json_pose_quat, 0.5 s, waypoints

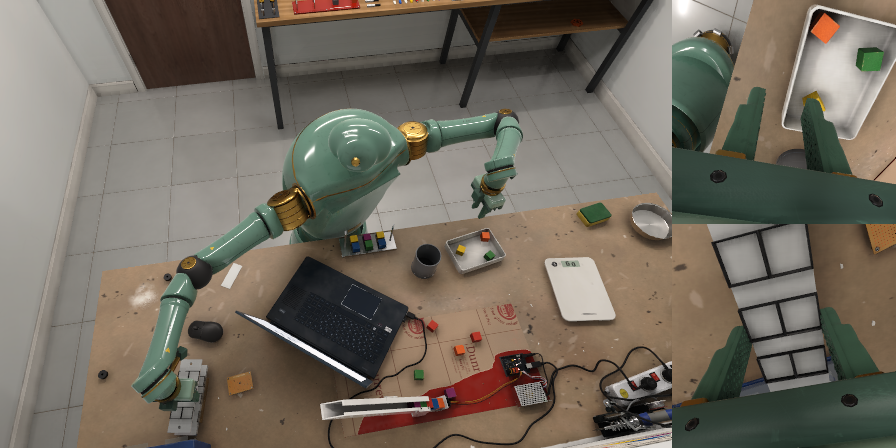R 393 -738 860, 0 0 -100, 57 82 0, 57. L 434 296 914, 0 0 -100, 96 -28 0, 31. Base. Camera 780 -519 2036, -43 30 -85, 57 82 0
{"right": {"position": [0.393, -0.738, 0.860], "rotation": [0.001, 0.301, 0.954, -0.001], "gripper": 0.057}, "left": {"position": [0.434, 0.296, 0.914], "rotation": [0.000, -0.800, -0.599, -0.001], "gripper": 0.031}, "base": [0.000, 0.000, 0.000]}

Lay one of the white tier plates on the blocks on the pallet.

{"right": {"position": [0.411, -0.709, 0.949], "rotation": [-0.001, 0.230, 0.973, 0.001], "gripper": 0.047}}
